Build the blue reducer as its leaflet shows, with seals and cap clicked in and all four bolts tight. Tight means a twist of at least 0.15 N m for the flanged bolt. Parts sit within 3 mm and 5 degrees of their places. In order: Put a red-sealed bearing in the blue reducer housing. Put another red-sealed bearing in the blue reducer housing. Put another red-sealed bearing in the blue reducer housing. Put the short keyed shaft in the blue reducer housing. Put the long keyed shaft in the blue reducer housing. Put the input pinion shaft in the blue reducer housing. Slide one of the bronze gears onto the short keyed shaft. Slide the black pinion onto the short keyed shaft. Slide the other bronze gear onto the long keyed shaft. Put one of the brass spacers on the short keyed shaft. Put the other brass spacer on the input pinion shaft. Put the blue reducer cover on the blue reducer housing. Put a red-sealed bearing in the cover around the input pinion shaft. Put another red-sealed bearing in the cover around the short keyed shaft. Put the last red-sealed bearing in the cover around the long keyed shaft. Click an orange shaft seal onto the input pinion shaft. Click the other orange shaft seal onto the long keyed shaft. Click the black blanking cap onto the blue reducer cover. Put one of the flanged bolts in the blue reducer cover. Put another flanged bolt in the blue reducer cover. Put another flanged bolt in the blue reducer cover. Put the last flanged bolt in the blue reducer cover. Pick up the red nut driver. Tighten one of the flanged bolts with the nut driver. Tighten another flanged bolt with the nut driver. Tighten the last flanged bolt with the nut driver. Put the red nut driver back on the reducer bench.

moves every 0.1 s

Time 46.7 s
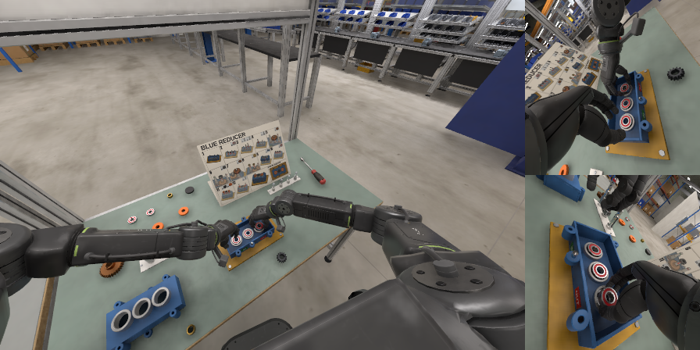C546 R498668341500600500402500522029t513519604i520560605m505561605r492535547l482535543e583602304 L474647316500600500454500411026t513480605i520441605m505441605r492466555l482467550e398571272 E480545

R500501498
hold
hold
Rt501505499i499497499m500497499
R500500499t500499500i500499500m500499500
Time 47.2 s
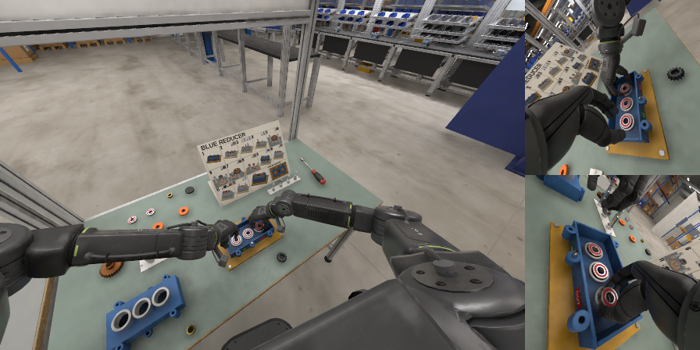C546 R498668341500600500402500522030t513518604i520560605m505561605r492535547l482535543e583602304 L474647316500600500454500411026t513480605i520441605m505441605r492466555l482467550e398571272 E480545

Ri500501500m500501500
Rt500499500i500502500m500502500
Rt500499500i500503500m500503500
Rt500498500i500504500m500504500
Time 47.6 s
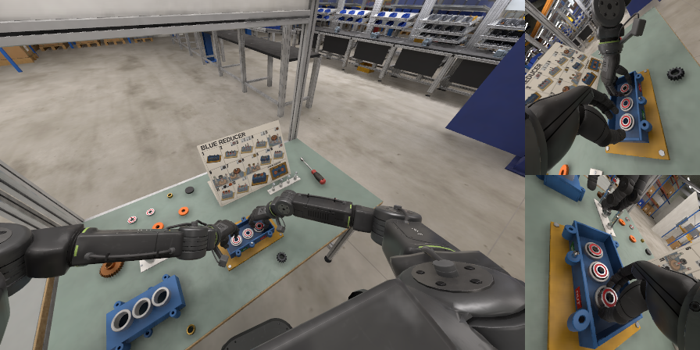C546 R498668341500600500402500522034t513516604i520562605m505563605r492535547l482535543e583602304 L474647316500600500454500411026t513480605i520441605m505441605r492466555l482467550e398571272 E480545

Rt500498500i500504500m500504500
Rt500498500m500504501
Rm500503501
Rm500501500r500500502l500499502
Rm500499500r500499503
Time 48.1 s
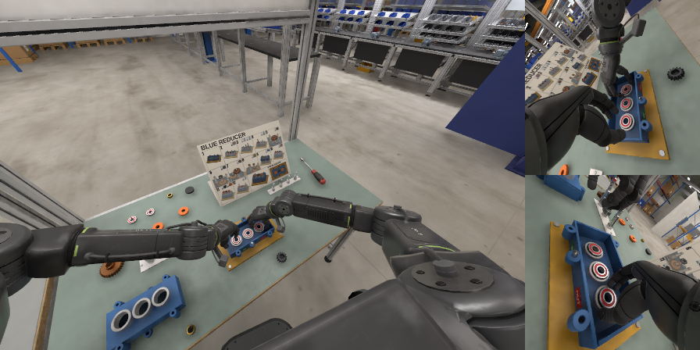C546 R498668341500600500402500522040t513514604i520565605m505567605r492535547l482535543e583602304 L474647316500600500454500411026t513480605i520441605m505441605r492466555l482467550e398571272 E480545

Rr500499506l501498504
Rl500500503
Ri500501500l500500503
Rr500500502
